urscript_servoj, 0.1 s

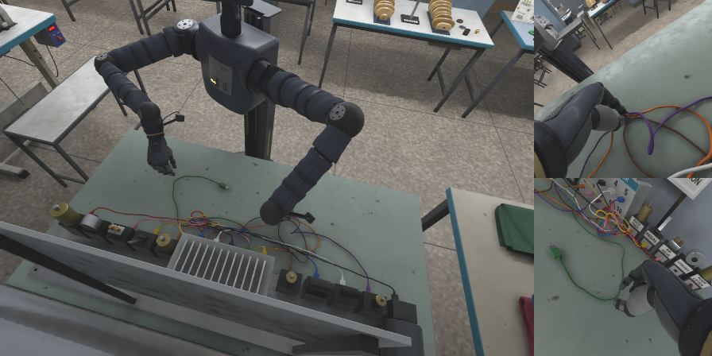R joints 80 26 -92 112 -122 55 -128, 450 61 66, -12 12 -98, 71 71 0, 10, tips 15 29 124, 16 64 125, 6 44 75, -10 40 66, -21 39 59. L joints -37 114 -1 99 -59 85 33, 288 503 35, -8 16 -98, 91 42 0, 0, tips 15 -39 126, 17 -51 125, 7 -44 65, -10 -42 59, -21 -41 53. Torso joints 647. Base. Camera 684 677 862, -46 -34 -82, -65 76 5
servoj([1.3926, 0.4614, -1.6041, 1.9559, -2.1247, 0.9555, -2.2404]) # right
rq_move(229) # right
set_thumb([0.015, 0.029, 0.124]) # right
set_index([0.016, 0.064, 0.125]) # right
set_middle([0.006, 0.044, 0.075]) # right
set_ring([-0.010, 0.040, 0.066]) # right
set_little([-0.021, 0.039, 0.059]) # right
servoj([-0.6436, 1.9887, -0.0161, 1.7267, -1.0319, 1.4911, 0.5740]) # left
rq_move(255) # left
set_thumb([0.015, -0.039, 0.126]) # left
set_index([0.017, -0.051, 0.125]) # left
set_middle([0.007, -0.044, 0.065]) # left
set_ring([-0.010, -0.042, 0.059]) # left
set_little([-0.021, -0.041, 0.053]) # left
set_torso([0.647])
set_base([0.000, 0.000, 0.0000])

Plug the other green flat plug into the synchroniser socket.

rq_move(230) # right
set_index([0.015, 0.065, 0.126]) # right
set_middle([0.006, 0.043, 0.074]) # right
rq_move(231) # left
set_thumb([0.015, -0.028, 0.125]) # left
set_index([0.015, -0.066, 0.126]) # left
set_middle([0.007, -0.043, 0.073]) # left
set_ring([-0.010, -0.040, 0.065]) # left
set_little([-0.021, -0.040, 0.056]) # left
set_base([0.000, 0.000, 0.0001])
